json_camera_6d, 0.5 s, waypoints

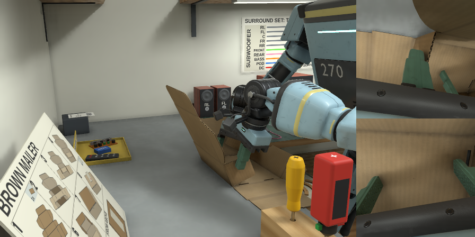R 165 136 1070, -26 97 4, -56 -18 81, 110. L 168 123 884, -18 88 44, -31 -47 83, 0. Base. Camera 1230, -3 -97 -24
{"right": {"position": [0.165, 0.136, 1.070], "rotation": [-0.788, -0.187, -0.586, -0.559, -0.181, 0.809], "gripper": 0.110}, "left": {"position": [0.168, 0.123, 0.884], "rotation": [-0.934, -0.011, -0.358, -0.311, -0.471, 0.825], "gripper": 0.000}, "base": [0.000, 0.000, 0.000]}

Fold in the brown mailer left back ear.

{"right": {"position": [0.166, 0.145, 1.072], "rotation": [-0.790, -0.181, -0.587, -0.559, -0.183, 0.809], "gripper": 0.110}, "left": {"position": [0.158, 0.117, 0.920], "rotation": [-0.930, -0.014, -0.367, -0.306, -0.524, 0.794], "gripper": 0.000}, "base": [0.000, 0.000, 0.000]}
